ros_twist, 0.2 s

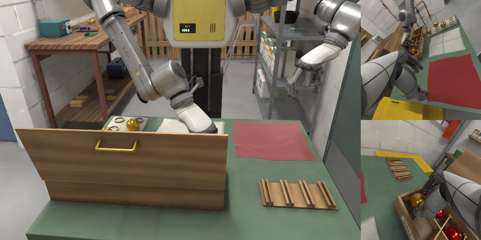R 699 61 93, -4 16 -99, 81 58 6, 29, tips 13 19 134, 17 78 135, 7 49 68, -11 47 60. L 503 347 201, 0 0 -100, -46 89 -1, 68, tips 12 -9 134, 26 -93 136, 7 -93 135, -11 -44 71. Base. Camera 1345 72 539, -88 -12 -47, -11 99 -3

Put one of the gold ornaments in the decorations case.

right_twist: {linear: {x: 0.000, y: -0.002, z: -0.007}, angular: {x: 0.00, y: 0.00, z: 0.00}}
right_gripper: {position: 0.014}
right_thumb: {thumb_x: 0.000, thumb_y: 0.000, thumb_z: 0.000}
right_index: {index_x: 0.000, index_y: 0.000, index_z: 0.000}
right_middle: {middle_x: 0.000, middle_y: 0.000, middle_z: 0.000}
right_ring: {ring_x: 0.000, ring_y: 0.000, ring_z: 0.000}
left_twist: {linear: {x: 0.000, y: 0.000, z: 0.000}, angular: {x: 0.00, y: 0.00, z: 0.00}}
left_gripper: {position: 0.068}
left_thumb: {thumb_x: 0.000, thumb_y: 0.000, thumb_z: 0.000}
left_index: {index_x: 0.000, index_y: 0.000, index_z: 0.000}
left_middle: {middle_x: 0.000, middle_y: 0.000, middle_z: 0.000}
left_ring: {ring_x: 0.000, ring_y: 0.000, ring_z: 0.000}
cmd_vel: {linear: {x: 0.000, y: 0.000}, angular: {z: 0.00}}
